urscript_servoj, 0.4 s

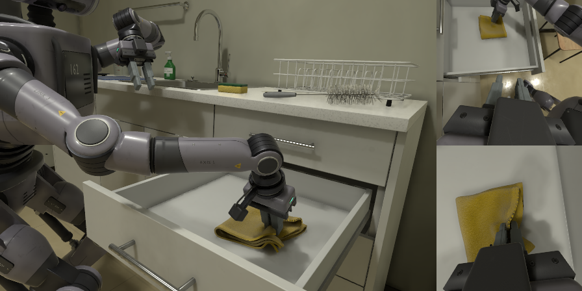R joints 60 28 -39 41 66 -74 -48, 638 -318 661, 29 33 -90, 72 -69 -2, 11. L joints 113 21 -83 122 92 -66 47, 328 -47 943, 29 -50 -82, -86 -50 0, 28. Torso joints 202. Camera 431 -877 998, 13 96 -26, 99 -12 5
servoj([1.0419, 0.4838, -0.6820, 0.7230, 1.1576, -1.2829, -0.8303]) # right
rq_move(226) # right
servoj([1.9779, 0.3743, -1.4435, 2.1229, 1.6046, -1.1557, 0.8238]) # left
rq_move(178) # left
set_torso([0.202])

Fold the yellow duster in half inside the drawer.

servoj([1.0357, 0.4823, -0.6801, 0.7234, 1.1560, -1.2768, -0.8272]) # right
rq_move(241) # right
